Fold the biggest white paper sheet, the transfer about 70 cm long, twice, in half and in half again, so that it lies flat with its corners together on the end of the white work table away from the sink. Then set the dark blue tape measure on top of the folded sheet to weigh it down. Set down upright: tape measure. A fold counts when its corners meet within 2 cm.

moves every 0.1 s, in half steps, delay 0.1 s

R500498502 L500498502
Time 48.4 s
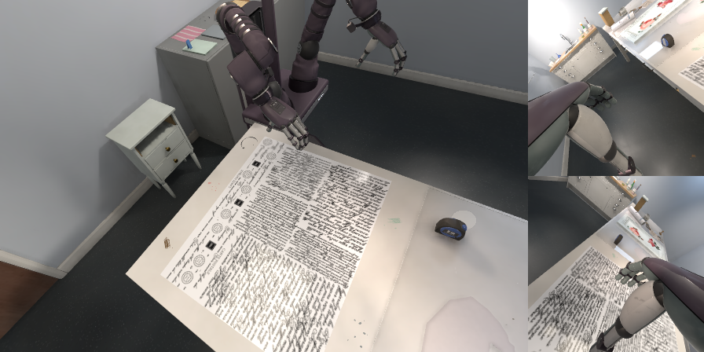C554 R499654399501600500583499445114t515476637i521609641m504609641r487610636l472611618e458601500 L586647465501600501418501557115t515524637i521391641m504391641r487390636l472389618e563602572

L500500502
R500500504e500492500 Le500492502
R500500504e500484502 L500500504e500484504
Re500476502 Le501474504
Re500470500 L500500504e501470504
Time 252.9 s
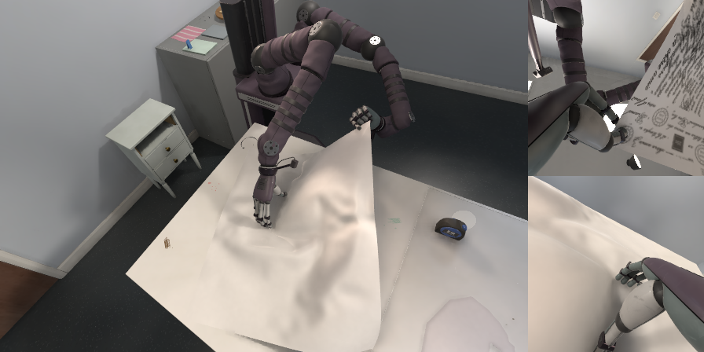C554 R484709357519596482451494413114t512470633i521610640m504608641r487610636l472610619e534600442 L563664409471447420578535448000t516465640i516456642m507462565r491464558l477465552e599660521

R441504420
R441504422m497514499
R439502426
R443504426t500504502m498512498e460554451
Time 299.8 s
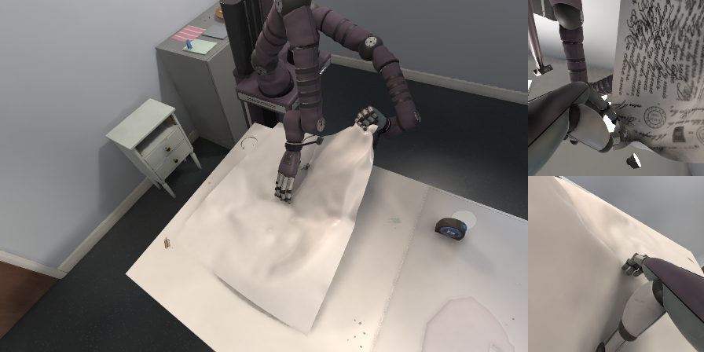C554 R508711387516598486450496414114t515452620i521634624m504629626r488634619l469634600e512575454 L567663406471447420578535449000t515466640i516457642m507462565r491464558l477465552e595657517

R479442475t500499500m499505498e482476530
R463448455
R447460439e487500494
R444472435500498500500e471506474
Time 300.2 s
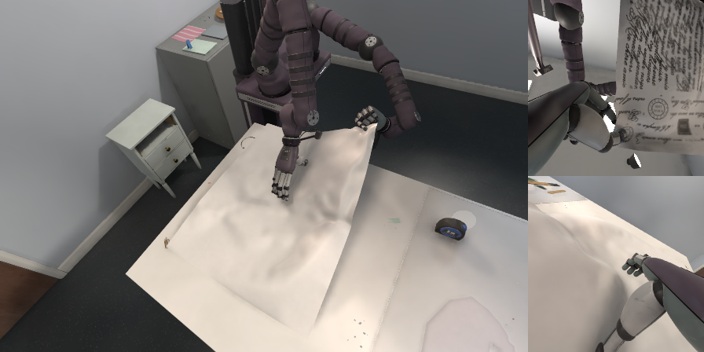C554 R505701383516598486450496414114t515452620i521634624m504633624r488634619l469634600e509570460 L567663407471447420578534448000t515466640i516457642m507462565r491464558l477465552e595657517

R443490437
R447502443
R455510454
R464512461498498500500
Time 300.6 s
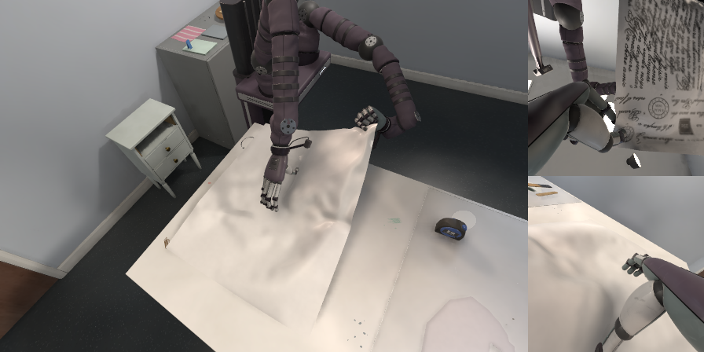C554 R494699370516598487451496413114t515452620i521634624m504633623r488634619l469634600e503573452 L567663406471447420578535449000t515466640i516457642m507462565r491464558l477465552e595657517

R479508477
Re506512487
R498498500e495502495
Re492500497
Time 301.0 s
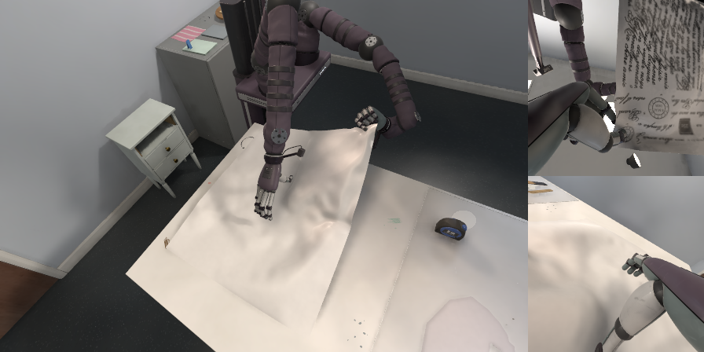C554 R490701366517598487451496413114t515452620i521634624m504633623r488634619l469634600e505575449 L567663406471447420578535449000t515466640i516457642m507462565r491464558l477465552e595657517

Re502502498
Re504502499
Re504502499
Re504502499
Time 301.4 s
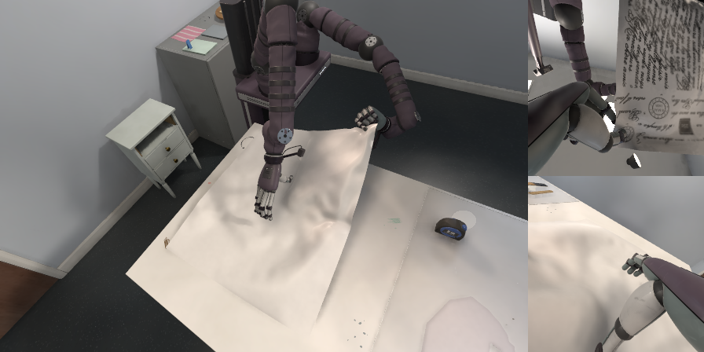C554 R491701366517598486451496413114t515452620i521634624m504633623r488634619l469634600e503575449 L567663406471447420578535448000t515466640i516457642m507462565r491464558l477465552e595657517

hold
hold
R493506507e473500491
R487510508e447496487
R481514510
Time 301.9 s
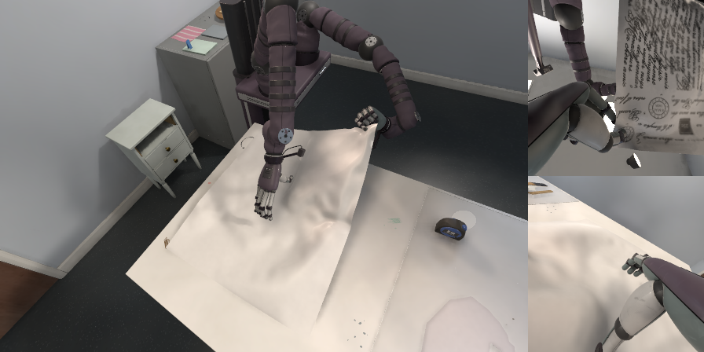C554 R490701366517598486451496413114t515452620i521634624m504633623r488634619l469634600e502575449 L567663407471447420578535448000t515466640i516457642m507462565r491464558l477465552e595657517

R481514510
R487518508
R491522507
R493526505
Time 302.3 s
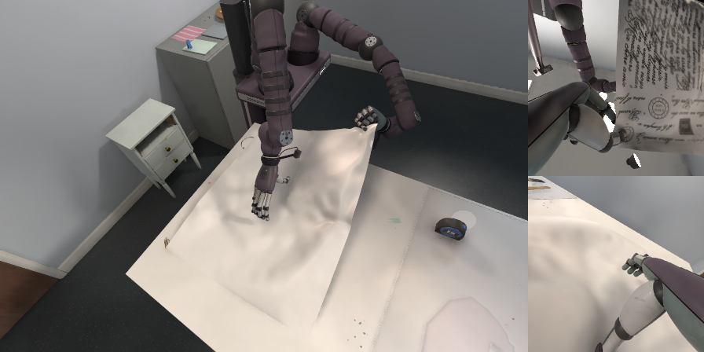C554 R487705367517598486451496413114t515452620i521634624m504633623r488634619l469634600e493575446 L567663407471447420578535449000t515466640i516457642m507462565r491464558l477465552e595657517

R496528503
R500526502
R502524502
R502522502
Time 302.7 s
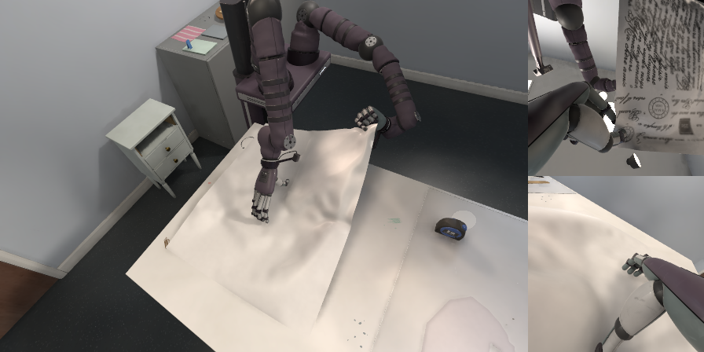C554 R487710368517598486451496413114t515452620i521634624m504633623r488634619l469634600e492578442 L567663406471447420578535449000t515466640i516457642m507462565r491464558l477465552e595657517

R500518502
R500512502
hold
R505500505
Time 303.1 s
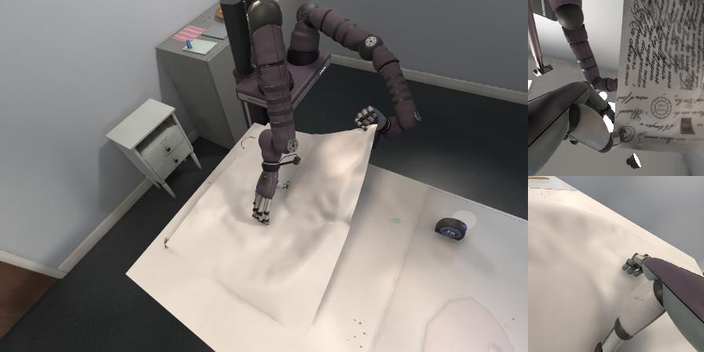C554 R487713367517598486451496413114t516452620i521634624m504633623r488634619l469634600e492580441 L567663406471447420578535449000t515466640i516457642m507462565r491464558l477465552e595657517

R510500503
R518502504
R522502505t500501500
R526502505500502500500m501500501
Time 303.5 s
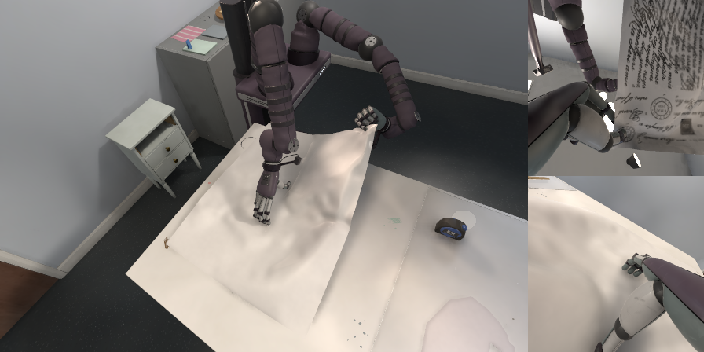C554 R488713368517598486451496413114t515452620i521634624m503634623r488634619l469634600e492580441 L567663407471447420578535448000t515466640i516457642m507462565r491464558l477465552e595657517

R528502505
R528500505m501499501
R526500505
R522502505
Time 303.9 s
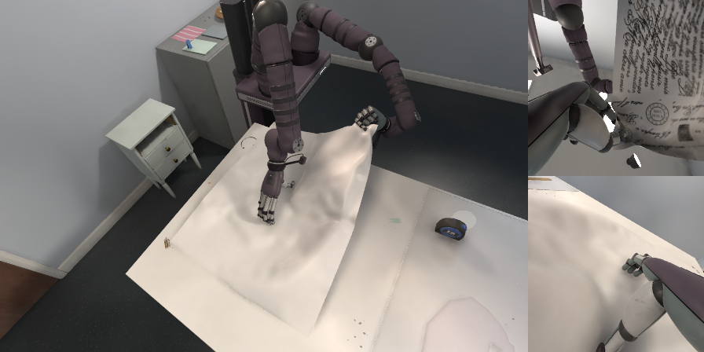C554 R493713368516598486450496413114t515452620i521634624m504635623r488634619l469634600e496580441 L567663407471447420578535449000t515466640i516457642m507462565r491464558l477465552e595657517

R518502504m501497501
R514502504
hold
Rt501500501
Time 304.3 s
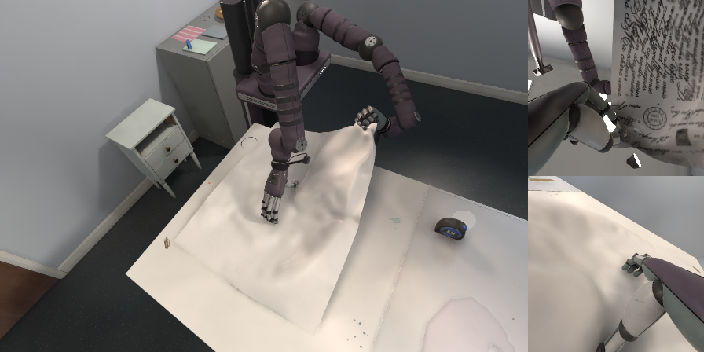C554 R495713368516598486450496413114t515452619i521634624m504634623r488634619l469634600e498580441 L567663407471447420578535449000t515466640i516457642m507462565r491464558l477465552e595657517

Rm500497502
hold
hold
hold
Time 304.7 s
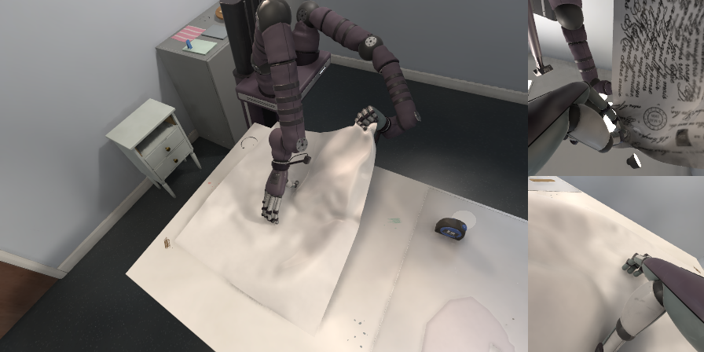C554 R495713368516598486450496413114t515452620i521634624m504634623r488634619l469634600e498580441 L567663407471447420578535449000t515466640i516457642m507462565r491464558l477465552e595657517

hold
R503476504
R501454504m500496502
R496438501m500498501e485466536
R485442494m500501500
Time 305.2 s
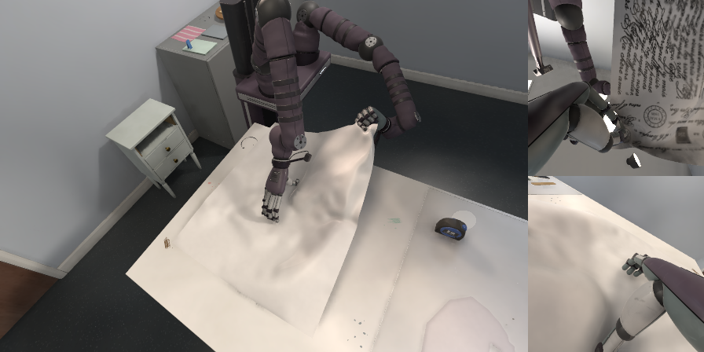C554 R495707368516598486450496413114t516452620i521634624m504631625r488634619l469634600e497577445 L567663406471447420578535448000t515466640i516457642m507462565r491464558l477465552e595657517

R466454468t499500500m500502499
R449466443m500502499
R434478427
R431488425
